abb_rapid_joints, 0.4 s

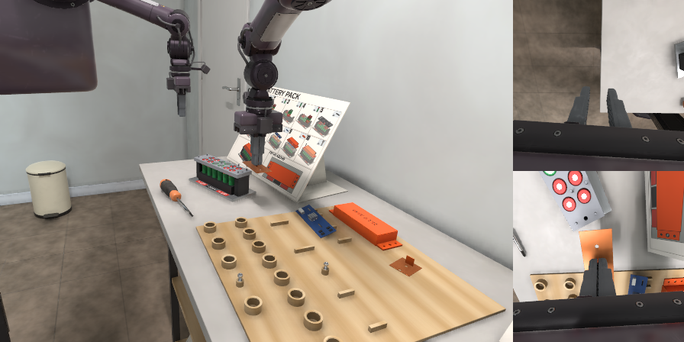R joints 93 24 -110 89 -71 3 83, 497 -96 125, 0 -1 -100, 95 -30 0, 0. L joints 107 48 -124 82 -70 14 -78, 541 341 171, 0 0 -100, -37 -93 0, 23. Torso joints 841. Base. Camera -64 -695 389, 64 69 -34, 74 -67 5
T_ROB_R: MoveAbsJ [93.3,23.7,-110.1,89.1,-71.4,2.9,82.9], vmax, fine, tool0;
T_ROB_R: g_MoveTo 0.4;
T_ROB_L: MoveAbsJ [107.2,47.9,-124.4,82.2,-70.0,14.1,-78.4], vmax, fine, tool0;
T_ROB_L: g_MoveTo 22.8;
Set_torso [840.9];
Set_base [0.0,0.0,0.0];

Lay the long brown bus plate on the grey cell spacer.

T_ROB_R: MoveAbsJ [93.4,4.0,-110.4,76.7,-71.0,7.4,76.7], vmax, fine, tool0;
T_ROB_L: MoveAbsJ [107.6,48.1,-124.3,82.5,-70.4,14.3,-78.4], vmax, fine, tool0;
Set_torso [838.1];
Set_base [0.0,-0.1,0.0];
